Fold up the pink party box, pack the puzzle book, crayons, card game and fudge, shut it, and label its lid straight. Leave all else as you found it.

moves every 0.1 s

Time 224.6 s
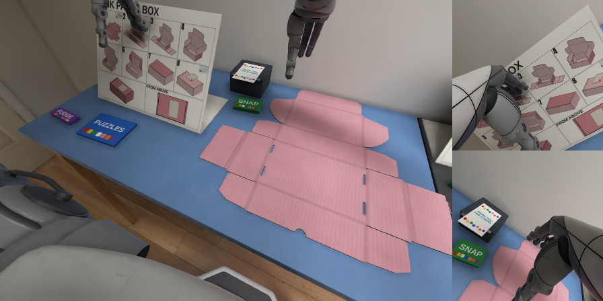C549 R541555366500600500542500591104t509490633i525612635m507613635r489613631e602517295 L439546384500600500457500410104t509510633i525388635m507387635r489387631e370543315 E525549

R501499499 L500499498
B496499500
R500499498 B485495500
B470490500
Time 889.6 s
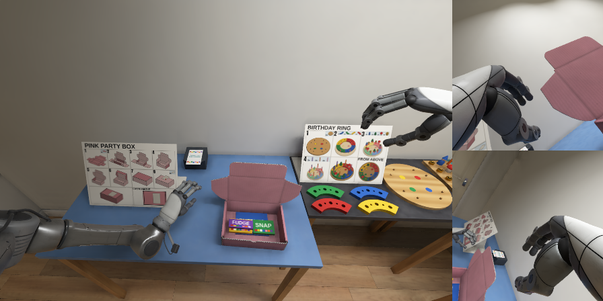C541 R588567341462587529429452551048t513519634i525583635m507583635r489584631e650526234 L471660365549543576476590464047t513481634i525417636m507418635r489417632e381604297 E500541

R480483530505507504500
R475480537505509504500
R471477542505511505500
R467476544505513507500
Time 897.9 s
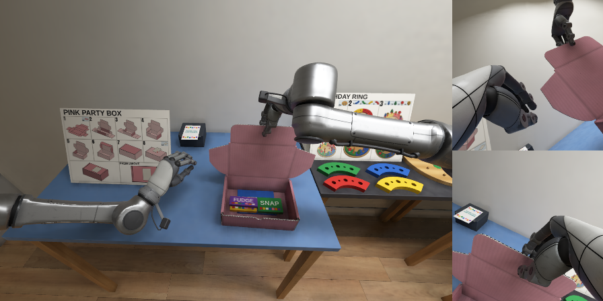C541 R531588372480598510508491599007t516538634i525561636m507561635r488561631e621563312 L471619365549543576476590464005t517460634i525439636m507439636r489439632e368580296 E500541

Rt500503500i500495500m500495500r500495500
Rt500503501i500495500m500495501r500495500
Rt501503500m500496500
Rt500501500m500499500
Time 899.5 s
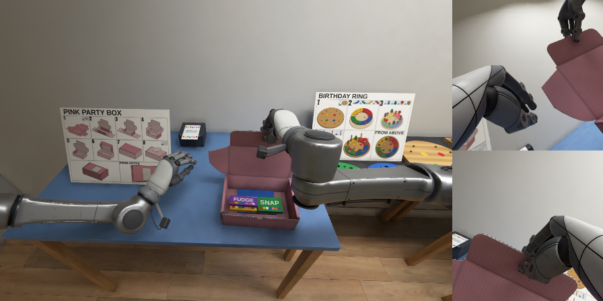C541 R531588365484581556507444583000t517542634i525557636m506556635r489556632e624577307 L471618365549543576476590464005t517460634i525439636m507439636r489439632e368580297 E500541

R500511492514500499500t500514495
R500512493514500499500t500514495i498488495e500521491
R500513494514500499500t501514495r500497499e500520491
R500514494514500499500t501514495e499521491
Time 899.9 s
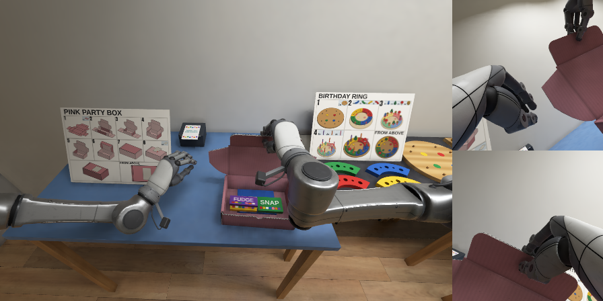C541 R531590362484567573506427568000t518544633i525558636m506558635r488557632e624585304 L472618366549543576476590464005t517460634i525439636m507439636r489439632e368580297 E500541

R500514495513501499500t501513495e498520491
R500511498508500499500t501513495i497487495r500495498
Rt501512495m500493497
R500506501t501512495
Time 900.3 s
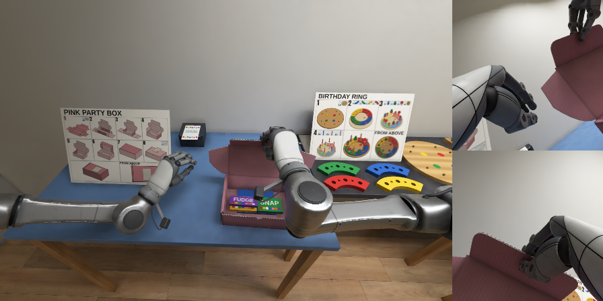C541 R530592361485559579505420560000t518545633i525558636m507558636r488558633e624591301 L472619366549543576476590464005t517460634i525439636m507439636r489439632e368580297 E500541

Rt501512495
R500505501t501512495
Rt501512495 L502499498
Rt501512496 L507500491497500502500
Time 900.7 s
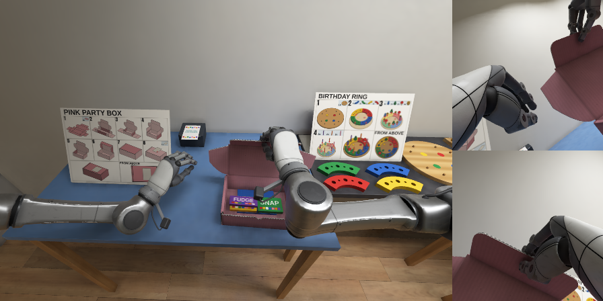C541 R530592361485559579505420560000t518544632i525558636m507558636r488558632e624591301 L472619365549544576476590463005t517460634i525439636m507439636r489439632e368580297 E500541

Rt501512496 L514502484495501503500
Rt501513496 L518502479494501504500
Rt501513495 L521503476493501505500
Rt501513495 L522504474492501505500e507505507
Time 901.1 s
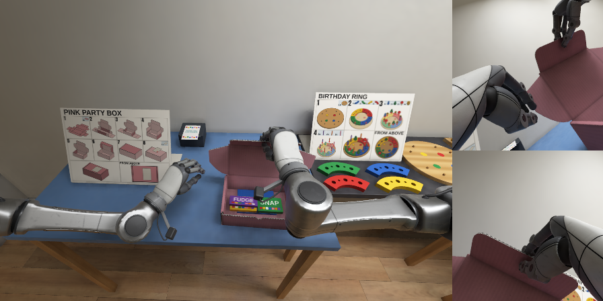C541 R530592361485559579505421560000t518544633i525558636m507558636r488558632e624591301 L480621355546554570470584455005t517460634i525439636m507439636r489439632e369582297 E500541

Rt501513495m499493497 L523504473492501505500e510506510
Rt501513496 L525505473492501506500e513509511
Rt501512496i498488496 L525507475492501506500e516512511
Rt501513495 L525511480494501503500e518517511
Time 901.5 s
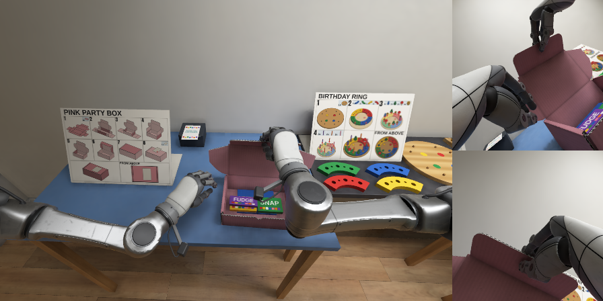C541 R530592361485559579505421561000t518544633i526558636m507558636r488558632e624591301 L490624344543566562463575446005t517460634i525439636m507439636r489439632e374586301 E500541

Rt501513495 L524514486e520522510
Rt501513495i497488495 L522516490e521523508
Rt501513495 L519515492500500501500
Rt501513495 L511509495
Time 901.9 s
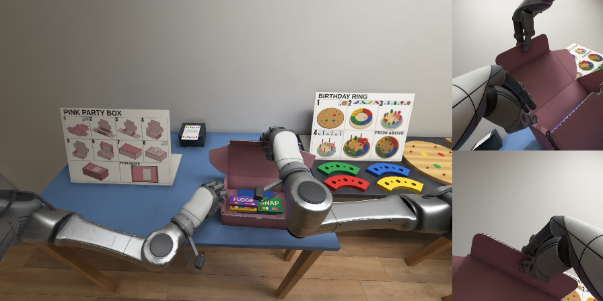C541 R530592361485559579505421561000t518544633i525558636m507558636r488558632e624591301 L499631340542567561462574445005t517460634i525439636m507439636r489439632e383596305 E500541

Rt501513495
Rt501513495
Rt501513495
Rt501513495
Rt501513495
Rt501513495
Rt501513495 L500500500
Rt501513495
Rt501513495
Rt501513495
Rt501513495
Rt501513495
Rt501513495 L500501500
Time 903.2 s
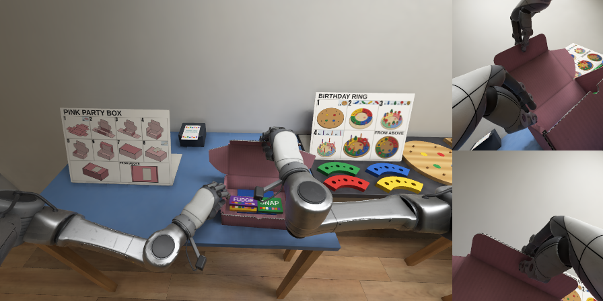C541 R530592361485559579505421561000t518544633i525558636m507558636r488558632e624591301 L499631340542567561462574445005t517460634i525439636m507439636r489439632e384597305 E500541

Rt501513495 L500502499
Rt501513495 L500502499
Rt501513495 L500502499
Rt501513495 L500502499
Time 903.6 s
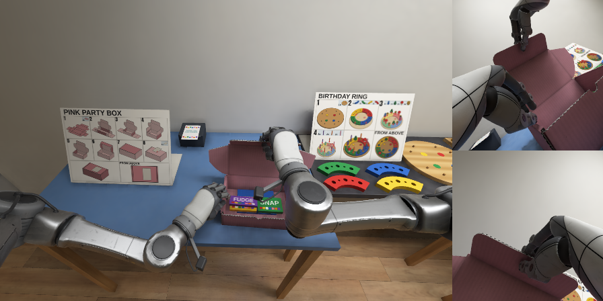C541 R530592361485559579505421561000t518544633i525558636m507558636r488558632e624591301 L499632340542567561462574445005t517460634i525439636m507439636r489439632e384597305 E500541

Rt501513495 L500502499
Rt501513495 L500502500
Rt501513495 L500502500
Rt501513495
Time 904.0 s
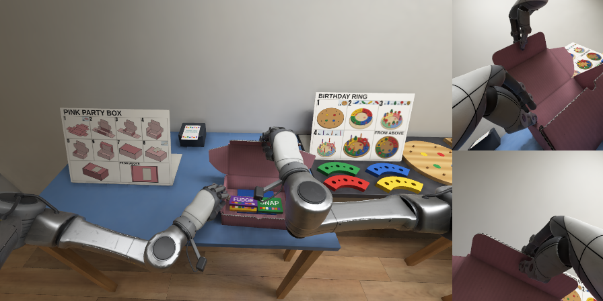C541 R530592361485559579505421561000t518544633i525558636m507558636r488558632e624591301 L499633340542567561462574445005t517460634i525439636m507439636r489439632e384598304 E500541

Rt501513495 L500501499
Rt501513495 L500502499
R500499499500500500500t501513495 L500499499
Rt501513495
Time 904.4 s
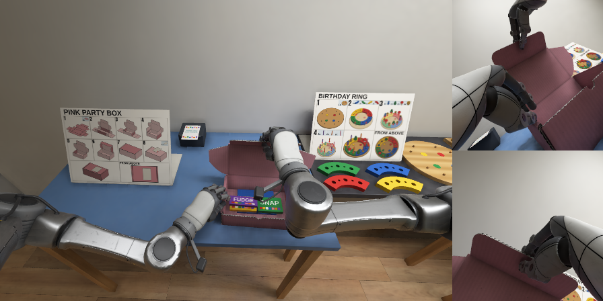C541 R530592361485559579505420560000t518544633i525558636m507558636r488557632e624591301 L499634340542567561462574445003t517459634i525439636m507439636r489439632e384598304 E500541

R500501500t501513495i498489496 L500499500
Rt501513495
Rt501513495
Rt501513495
Rt501513495
R500503499503500500500t501513495
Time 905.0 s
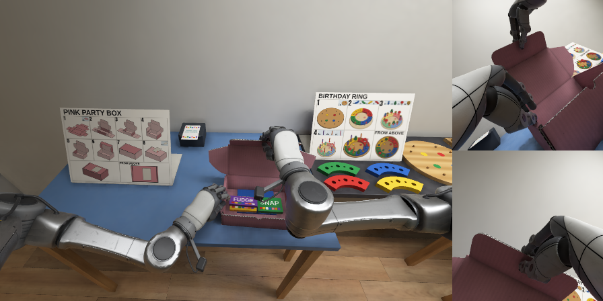C541 R530592361485559580505420560000t518544633i526558636m507558636r488557632e624591301 L499633340542567561462574445004t517459634i525439636m507439636r489439632e384598304 E500541

R499506497507500499500t501513495 Lt500501500
R499508495510500499500t501513495
R499509494510500499500t501513495
R499510495510500499500t501513495e498510495
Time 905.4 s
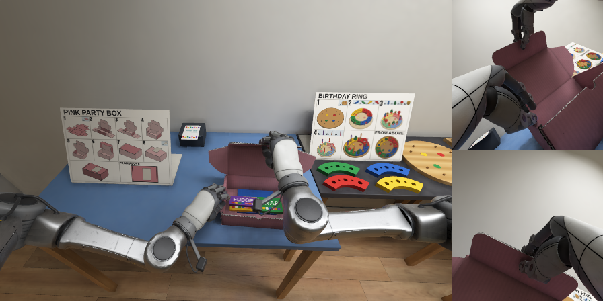C541 R530593359485547587504412548000t518544633i526558636m507558636r488557632e624595299 L499633340542567561462574445004t517459634i525439636m507439636r489439632e384598304 E500541

R499510496511500499500t501513495e498508497 Lt500501501
R499511496511500499500t501513495e498509496
R499511497510500499500t501513495e497509496
R499510498510500499500t501513495e497508497 Lt500502500
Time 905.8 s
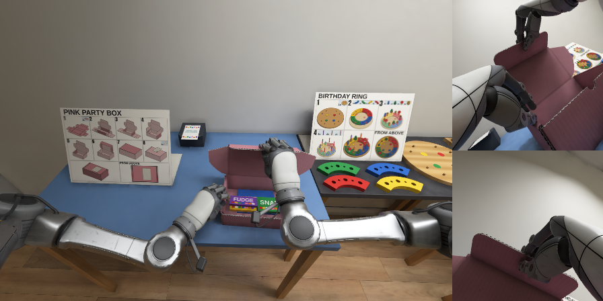C541 R530596358486531594502405532000t518544633i526558636m507558636r488557632e623598297 L499633340542567561462574445004t517459635i525439636m507439636r489439632e384598304 E500541

R499510498510500499500t501513495e497508498
R499511498510500499500t501513495e496508498
R499511498510500499500t501514495e495508498
R500511498510500499500t501514495e495507499
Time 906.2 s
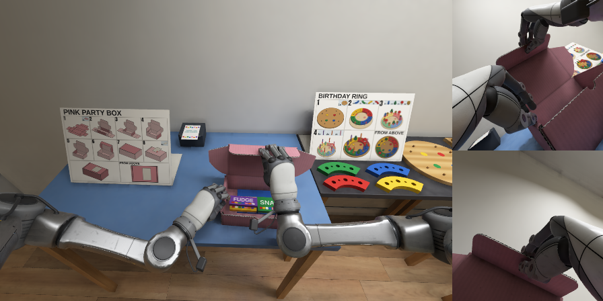C541 R530599356486516598501401516000t518544633i526558636m507558636r488557632e622601296 L499633340542567561462574445004t517460634i525439636m507439636r489439632e384598304 E500541

R500510498510500499500t502514495e495506500
R500510499511500500500e494506501
R500510500511500500500
R500510501510500499500
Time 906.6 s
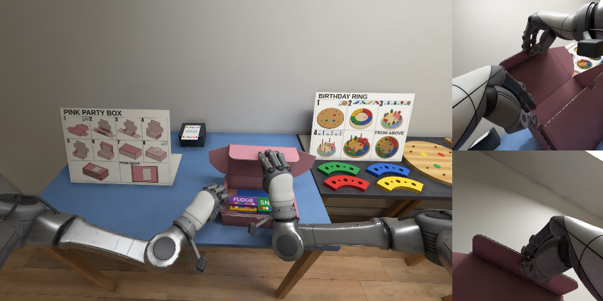C541 R530602356486500599500400500000t517543633i526557636m507558636r488558632e620604296 L499633340542567561462574445004t517460634i525439636m507439636r489439632e384598304 E500541

R500510501510500499500
R501510502510500499500
R501510502510500499500t502515494
R500508502507501499500
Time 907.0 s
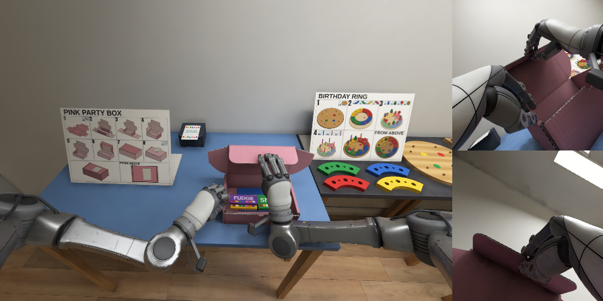C541 R530605356486485598498401484000t517543633i526557636m507558636r488558633e617606297 L499633340542567561462574445004t517459634i525439636m507439636r489439632e384598304 E500541

R500504501503501500500 Lt499503501
hold
hold
Lt499504501
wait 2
R501502502502500500500
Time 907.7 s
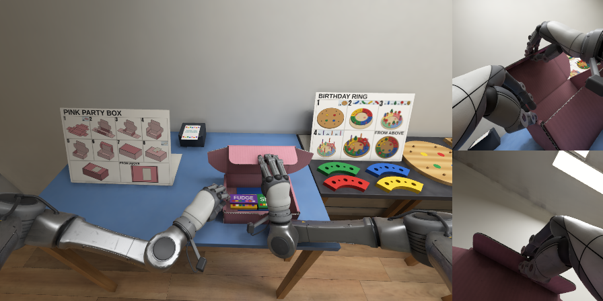C541 R530605356486483598498402483000t517543633i526557636m507558636r488558633e616607297 L499633340542567561462574445003t517459634i525439636m507439636r489439632e384598304 E500541

R501504504504500500500
R500505506504501500500 Lt499505502
R500505507503501500500
R500507507502500500500
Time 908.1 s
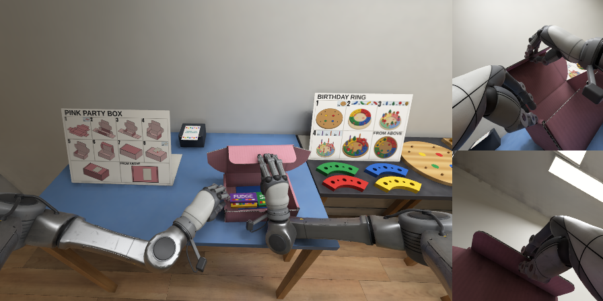C541 R530606359486477596499403476000t517543633i526557636m507558636r488557632e614608300 L499633341542566562462575446006t516462636i525439636m507439636r489439632e384599306 E500541

R501502503498500500500 L500502505t500502500
R501502502498500500500 Lt500501500
Lt500499499
Lt500499499
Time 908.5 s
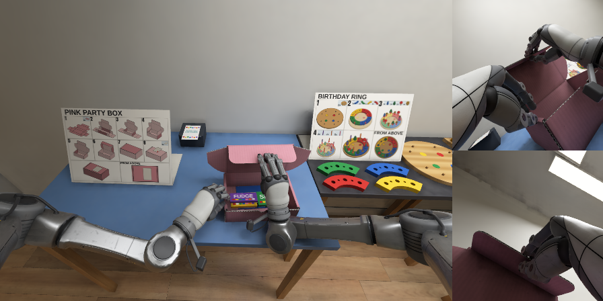C541 R530605358486478596499403477000t517543633i526557636m507558636r488557632e615608298 L499634341542567561462574445006t517461635i525439636m507439636r489439632e384598305 E500541

Lt500499499
R500500500497500500500
R500499500492500500500
R500496499488500500500 Lt500499500
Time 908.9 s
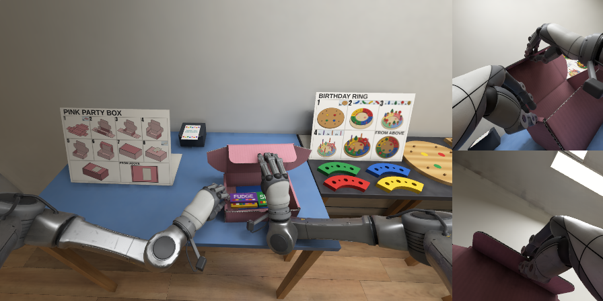C541 R530605358486483597498402482000t517543633i526557636m507558636r488557632e616607297 L499633340542567561462574445005t517461634i525439636m507439636r489439632e384598304 E500541

R500493499486501499500
R500491501484501499500
R500490503483500500500e509489499 Lt500498500
R500490504484500500500e508488501 Lt500499500
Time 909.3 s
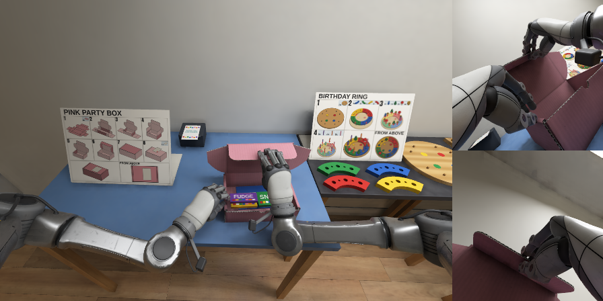C541 R530603359486505599498400505000t517543634i526557636m507558636r488557632e620604296 L499633340542567561462574445004t517460634i525439636m507439636r489439632e384598304 E500541

R499490506484500500500t503516493m499493496r501496499e507489502
R500489507484500500500e506488503
R500488508484500500500 Lt500501500
R500488508484500499500
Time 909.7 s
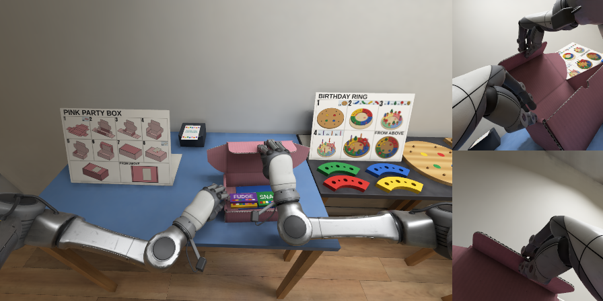C541 R530599363486529595498404529000t517543633i526557636m506557635r489557633e623598297 L499634340542567561462574445004t517459634i525439636m507439636r489439632e384598304 E500541

R500489507485500499500
R500490506486500500500
R500491505488501500500
R501491504490501500500e501486508
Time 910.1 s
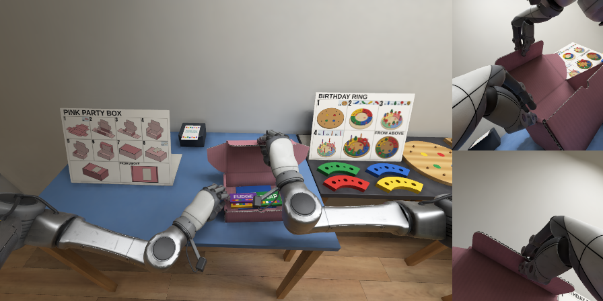C541 R530596366486548587497412548000t517543633i526557636m506557635r489557633e624593299 L499634340542567561462574445004t517460634i525439636m507439636r489439632e384598304 E500541

R501493503491500500500
R500494502494500500500
R500495502496500500500
Rt504516494m500495497
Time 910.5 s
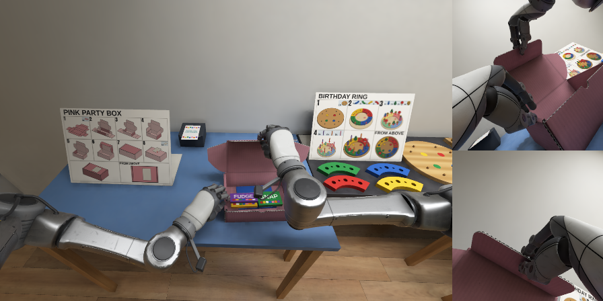C541 R530594367486557581497418557000t517543633i526557636m506557635r489557633e625589301 L499634340542567561462574445004t517460634i525439636m507439636r489439632e384598304 E500541

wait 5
Rt502508497i499495498m500497499r500498499
Rt500499500i500499500m500499500r500499500
Ri500501500m500501500r500501500
Rr500501500
Rt500500499i500501500m500501500r500502500
Rt500499500i500501500m500502500
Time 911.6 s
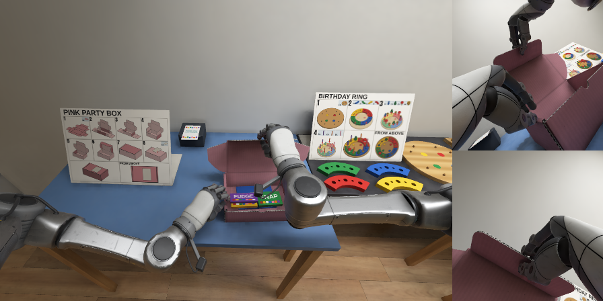C541 R530594367486557581497418557001t517541633i526559636m506559636r489558633e625589301 L499634340542567561462574445004t517460634i525439636m507439636r489439632e384598304 E500541

Rt499495500i500505500m500505500r500505500
Rt498491501i499512499m500509500r500508499
Ri499510500r500508499
Rt499496501i499505500m500505500r500507499
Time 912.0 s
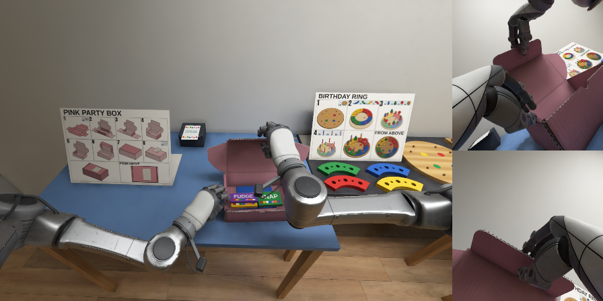C541 R530594367486557581497418557018t516533634i525568636m507567636r489566632e625589301 L499634340542567561462574445004t517460634i525439636m507439636r489439632e384598304 E500541

hold
Rt500501500i500499499
hold
hold
R501495494r500499500 L498496499
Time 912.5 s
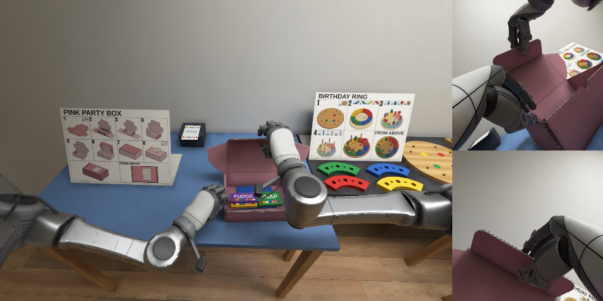C541 R530594367486557581497418557019t516533634i525568635m507568635r489570632e625589301 L499634340542567561462574445004t517460634i525439636m507439636r489439632e384598304 E500541

R502489485 L495490500
R507486480 L492485500
R515488480 L491484501
R522493484501499501500e523486480 L490485504501499499500
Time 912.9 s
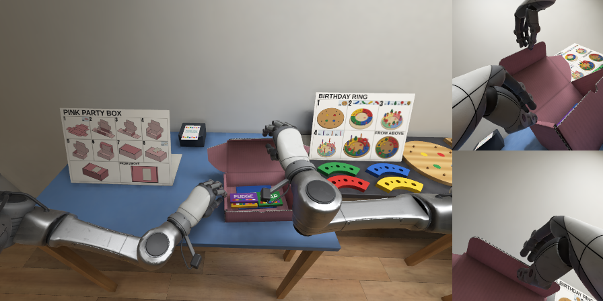C541 R533589360486557581497418557019t516533634i525568635m507568635r489569632e628587298 L496628340542567561462574445005t517460634i525439636m507439636r489439632e381594303 E500541

R528499490501499502500e528483473 L487487508501498499500e491487499
R531503495501499502500e530482467 L485490511502497498500e491489497
R533504497501499503500e530479463 L484493513503495497500e492494495
R535505497501498503500e528476461 L484495514504494496500e494498494
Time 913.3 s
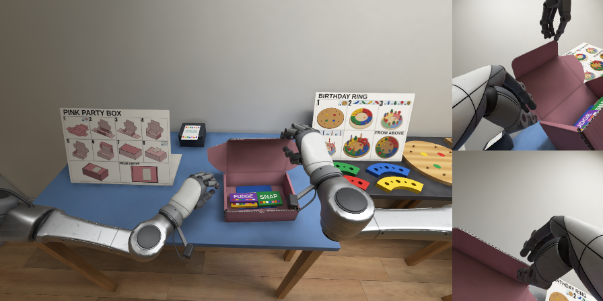C541 R546590357483555582499417556019t516533634i525568635m507568636r489569632e641579284 L490624345541564565467577445005t517460634i525439636m507439636r489439632e376590301 E500541

R537506495501498503500e526474460 L483495515504494496500
R537508496501499503500e521474463 L483496517504494496500
R536511500501499502500 L483496517504494496500
R534516505502498502500 L483497517504494497500
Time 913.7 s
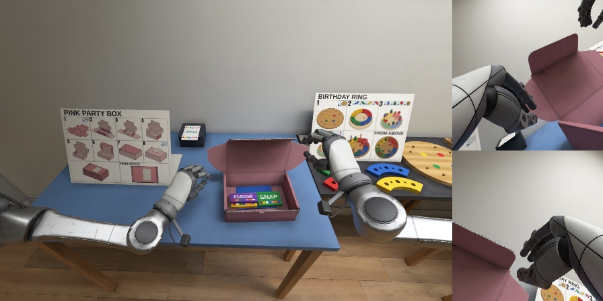C541 R562594356479553582501416555019t516533634i525568635m507568636r489569632e650568268 L483622353539558572476582447005t517460634i525439636m507439636r489439632e373590299 E500541

R531522510501498503500 L483498517504494497500
R529523514501499503500 L483497517504494496500
R527523514501499502500 L484497517504494496500
R526522513501499502500e501500498 L486496516504494496500e502502502
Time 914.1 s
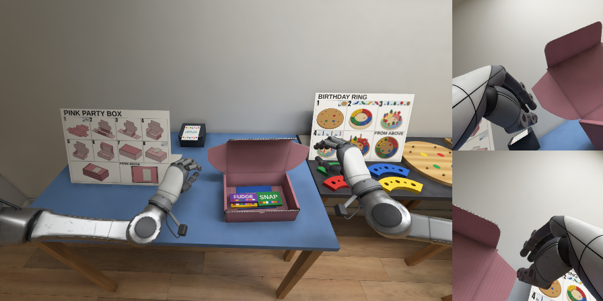C541 R575604362474551582503415553019t516533634i525568635m507568636r489569632e652567261 L475621361535551578485586450005t517460634i525439636m507439636r489439632e372590297 E500541

R526522512501499502500 L489496515504493496500e504503504
R523521513501499502500 L494497516503495497500
R518522514500499502500 L499498518
R509519517500499502500 L502499519
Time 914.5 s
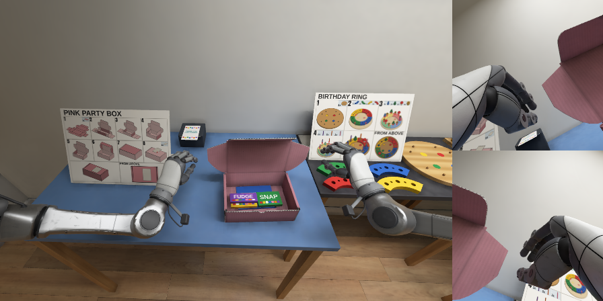C541 R585614368471548583504415552019t516533634i525568635m507568636r489569632e652569262 L473620369532547582492588453005t517460634i525439636m507439636r489439632e374591298 E500541

R499514520 L505499517
R491511521 L507499515
R486510520 L508500514e511501512
R487508514 L507500509e510501510
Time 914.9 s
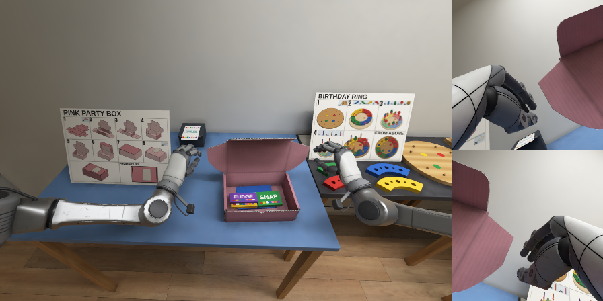C541 R583620377470548582505414552019t516533634i525568635m507568636r489569632e648577268 L476620377532547582492588453005t517460634i525439636m507439636r489439632e378591302 E500541

R493503506 L503499503e505501505
Le502500502
L499499498
hold
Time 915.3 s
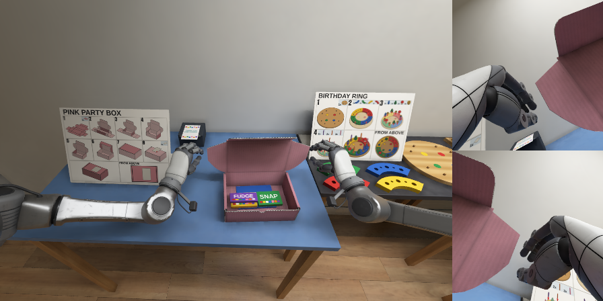C541 R581620379470548582505415552019t516533634i525568635m507568636r489569632e648578270 L477619378532547582492588453005t517460634i525439636m507439636r489439632e379591303 E500541

hold
R497499500500502500500t500501500i500499500m500498500r500498500 L503499499500499500500
R494498500500503499500t501504500i500496500m500495500r500494500 L507498498500498500500
R493498499m500495500 L509498498
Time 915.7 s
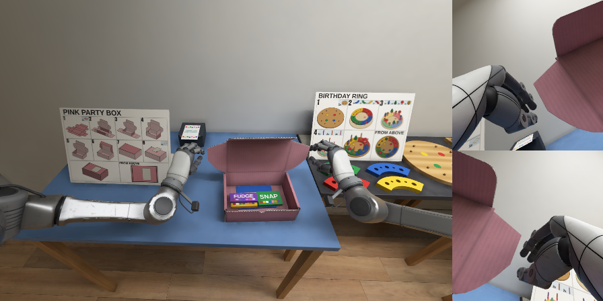C541 R580620379473549583506415552016t516534634i525567635m507566636r489566632e647579270 L478619378531547583493588453005t517460634i525439636m507439636r489439632e380592304 E500541

R493498498501501500500t501504500i500496500m500494499r500495500 L508499499
R494499498t501504500i500496500 L506499499
R495499499m500498500 L504498499
R496498499t500506498i499497499m500498499 L502498499
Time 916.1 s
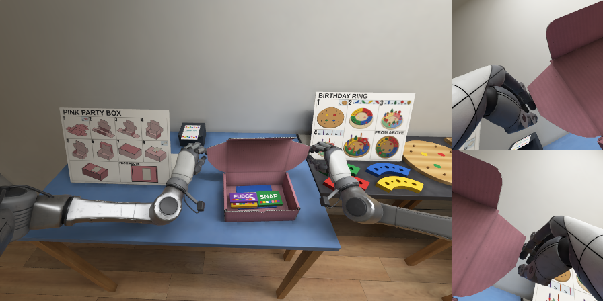C541 R578620379473548584507414551006t517539634i525562635m506561635r489561632e646581271 L481619378531547583493588453005t517460634i525439636m507439636r489439632e382594305 E500541

R497498498t500499500i500499500m500500501 L502499498500499500500
R498498495500501500500t500502500i500499500m500499500e499499502 L502500495500498500500
R499498492500503500500t500508498i499496499m500498499 L501500493500497500500
R498498491500504500500t501516495i498491497m500495498 L502499491500496500500
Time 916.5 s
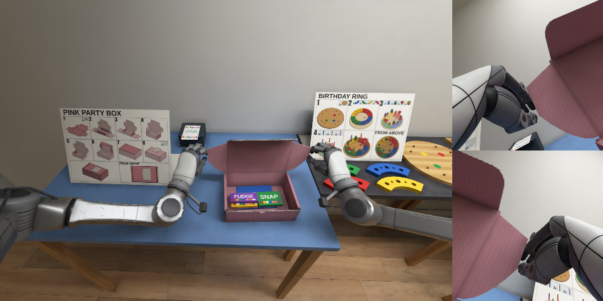C541 R577620378475548584508414551000t517543633i525560635m506559635r489561632e646581270 L482619376528547584494588452005t517460634i525439636m507439636r489439632e384596305 E500541

R497499490500505500500t499497501i500501501m500501501 L502499490500495500500
R497499490500505500500i501503501 L502499489500495500500e508509501
R496499490500506500500 L503499489500495500500e509509502
R494499490501506499500i501502501 L504499489500494500500e511511502
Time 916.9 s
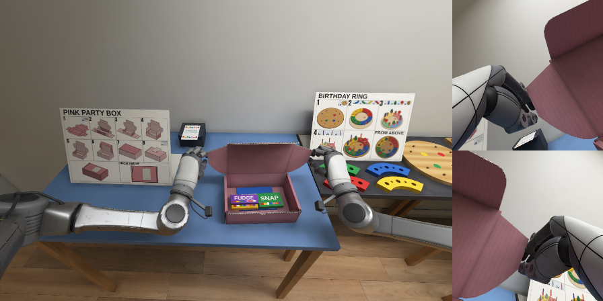C541 R577620374482548586512415551003t517541634i524560635m507560636r489561632e646584269 L483619372522547585498588452004t517460634i524440635m507439636r489439632e386599305 E500541

R493498490501505499500m500501500 L505499489500494500500
R492499490500505500500 L506499489500495500500
R491499490500504500500 L507499490500496501500i501498500
R491499491500503499500i501500500 L508498491501497501500
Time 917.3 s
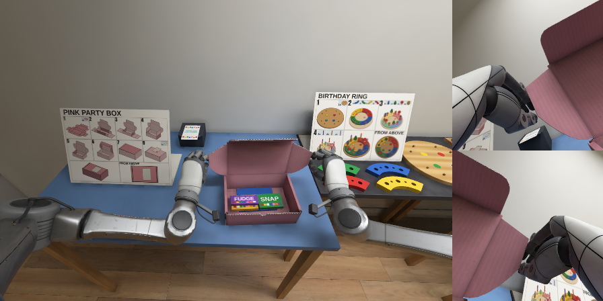C541 R575620370488548587516415550005t517540634i525562636m507561636r489561632e645588269 L484619369516547587502587452004t517460634i524440635m507439636r489439632e390604305 E500541

R491499492i501499499 L509498493
R491499493 L508499494500499500500
R492499493i501498499 L507499494i501499501
R494499495500500500500 L505499496
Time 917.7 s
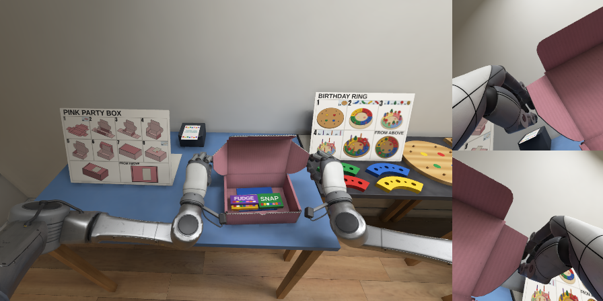C541 R573619367489548587516415549005t517540634i526562636m507561636r489561632e644590268 L487618366514547587503588452005t517460634i525438635m507439636r489439632e394607305 E500541

hold
Ri500498499
Ri499498499 Li501501500
Li500501499
